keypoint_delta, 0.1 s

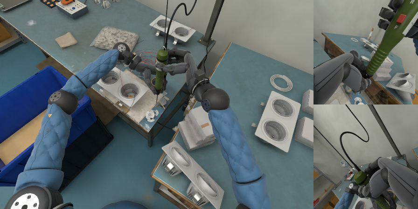R 35 411 406, -88 25 40, 40 -3 92, 30, tips 17 22 124, 25 68 125, 6 68 124, -14 66 121. L 24 587 407, 27 49 -83, -94 -4 -33, 11, tips 16 -32 123, 24 -58 125, 6 -60 124, -13 -53 121. Camera 709, 3 87 50, 100 -3 0

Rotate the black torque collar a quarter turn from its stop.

R500500500505500513493501486t503535488i499481494m500491497r500495498 L501500501508500502488499494t505469487i498519491m500511495r500500500
